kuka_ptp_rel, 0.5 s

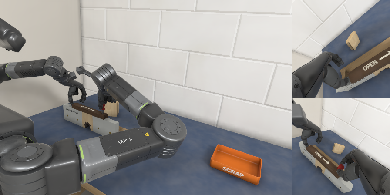R joints 99 32 -67 114 -113 79 -112, 494 -4 144, 0 30 -96, 95 29 9, 2, tips 15 38 124, 15 65 125, 7 45 63, -10 43 56, -22 42 51. L joints 108 52 -82 113 68 -83 62, 529 201 99, -1 0 -100, -100 -1 1, 47, tips 16 -16 125, 24 -78 125, 6 -78 125, -10 -40 66, -21 -39 60. Torso joints 181. Base. Camera -100 -565 498, 81 46 -35, 52 -85 7

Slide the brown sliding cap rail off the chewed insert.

R: PTP_REL {A1 -0.19, A2 1.65, A3 0.53, A4 0.75, A5 0.72, A6 -0.18, A7 -0.87}
R: GRIP(0.0)
R: SET_thumb({thumb_x -0.5, thumb_y -3.1, thumb_z 1.4})
R: SET_index({index_x -0.7, index_y 3.0, index_z 1.9})
L: PTP_REL {A1 2.60, A2 -2.31, A3 -0.45, A4 0.68, A5 1.52, A6 -1.98, A7 2.63}
L: GRIP(47.2)
L: SET_thumb({thumb_x -2.9, thumb_y -0.7, thumb_z -0.6})
